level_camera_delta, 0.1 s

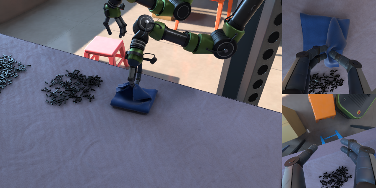R -111 685 1357, 13 99 -9, 81 -16 -56, 60, tips 0 -39 146, 12 38 146, -12 38 147. L -12 714 968, -6 98 -20, -30 -21 -93, 3, tips 0 9 143, 12 -12 146, -12 -11 145. Camera 1536, 2 62 78, 100 -3 0

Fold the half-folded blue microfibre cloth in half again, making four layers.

R500500500500500500501t500500500i500500500m500500500 L501502501500500500497t500488494i500512495m500511495
